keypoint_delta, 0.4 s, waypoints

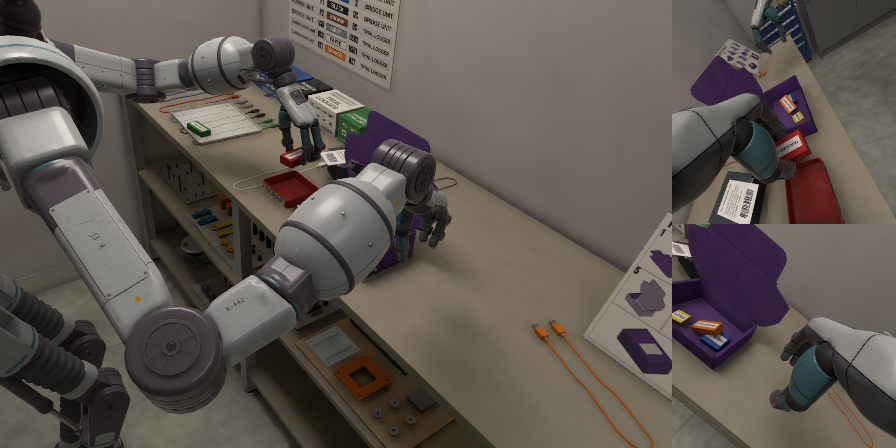R 195 666 899, 0 100 0, 68 0 74, 60, tips 22 18 153, 29 98 155, 6 98 155. L -58 692 1303, 0 100 0, -73 0 69, 39, tips 21 -29 153, 30 -87 155, 6 -88 154. Base. Camera 1697, 3 57 82, 100 -6 0

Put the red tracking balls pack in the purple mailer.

R500500499500501502500500502t500500500i500499500m500500500 L635516407516501494482501504t501486497i500509498m500505499 B500500500
